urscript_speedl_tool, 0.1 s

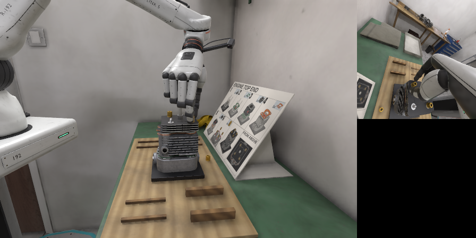R 39 139 534, 0 100 0, -32 0 -95, 11, tips 21 43 177, 22 90 178, 9 61 104, -14 56 91, -30 55 84. Base. Camera 1144, 0 28 96, 100 1 0

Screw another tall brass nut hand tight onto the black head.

speedl(in_tool([0.004, -0.003, 0.001, 0.08, 0.04, -1.30]), a=5)
rq_move(234)
set_thumb([0.000, 0.000, 0.000])
set_index([0.000, 0.000, 0.000])
set_middle([0.000, 0.000, 0.000])
set_ring([-0.005, 0.003, 0.011])
set_little([0.000, 0.000, 0.000])
set_base([0.000, 0.000, 0.00])
